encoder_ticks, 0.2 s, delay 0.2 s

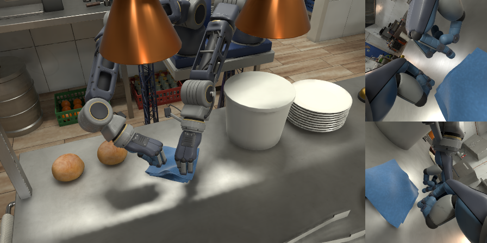R joints 53 72 31 54 22 68 -109, 751 -421 50, 12 20 -97, 50 83 23, 0, tips 17 36 68, 15 37 103, 5 37 62, -8 34 55. L joints -39 69 3 52 -21 17 22, 787 -361 38, 7 -6 -100, -82 56 -9, 0, tips 18 -37 68, 15 -38 104, 5 -36 62, -8 -34 56. Torso joints 598. Camera 1358 -542 677, -75 24 -61, 33 95 -3
2656,2871,2401,2660,2293,2819,802,0,17,36,68,15,37,103,5,37,62,-8,34,55,1606,2838,2086,2637,1812,2246,2302,0,18,-37,68,15,-38,104,5,-36,62,-8,-34,56,598

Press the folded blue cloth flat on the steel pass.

2659,2933,2421,2608,2306,2853,770,0,18,37,68,15,38,103,5,36,63,-8,34,55,1595,2860,2063,2626,1814,2228,2324,0,18,-37,68,15,-39,104,5,-37,62,-9,-34,55,598
